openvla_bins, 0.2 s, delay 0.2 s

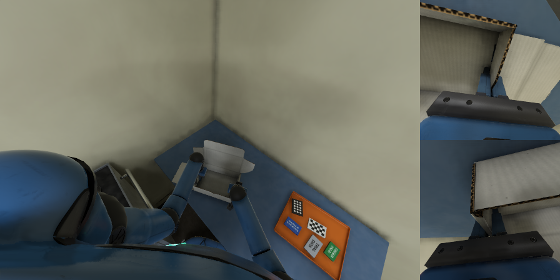R 161 286 874, 16 19 97, -95 -25 21, 13. L -68 243 942, 1 64 77, -95 -25 21, 7. Base. Camera 893, 0 -64 -77

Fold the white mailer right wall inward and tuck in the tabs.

127 132 131 127 128 128 25 127 123 124 128 127 129 80 128 128 128
